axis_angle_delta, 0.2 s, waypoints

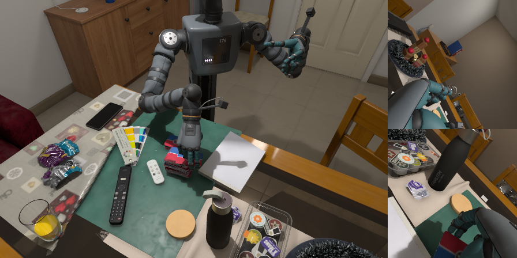R 526 -187 91, 4 6 -100, 93 -37 2, 56, tips 15 11 124, 24 82 125, 6 82 126, -10 41 64, -22 40 58. L 365 130 357, 15 -99 6, -99 -14 10, 96, tips 15 12 123, 21 -106 124, 4 -106 125, -13 -107 122, -28 -104 102. Camera 1088 -322 789, -70 16 -70, 23 97 -1

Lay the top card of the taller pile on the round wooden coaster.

right position: 0.0 0.0 0.1; gripper: 5.3; thumb: 0.0 0.1 0.0; index: 0.0 0.0 0.0; middle: 0.0 -0.1 0.0; ring: 0.0 0.0 0.0; little: 0.0 -0.1 0.1
left position: 0.0 -0.1 0.0; rotation: 0.24 -0.97 0.02 0.1
